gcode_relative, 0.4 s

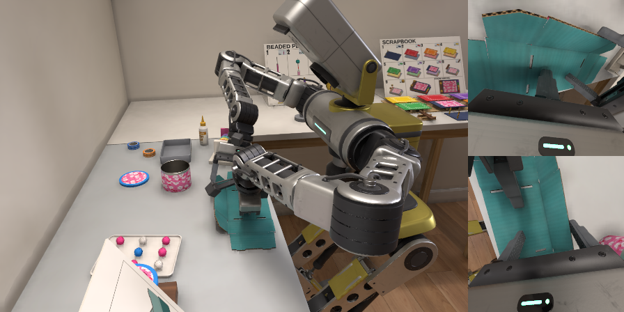R 355 5 829, 28 40 -87, 96 -12 25, 89. L 325 79 815, -4 -47 -88, -11 -87 48, 0. Base. Camera 462 788 1321, -13 -89 -44, -99 16 -3

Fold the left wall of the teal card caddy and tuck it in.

T1 G91 G1 X-14.2 Y2.2 Z4.2 A-1.5 B-9.8 C0.0 S75.6
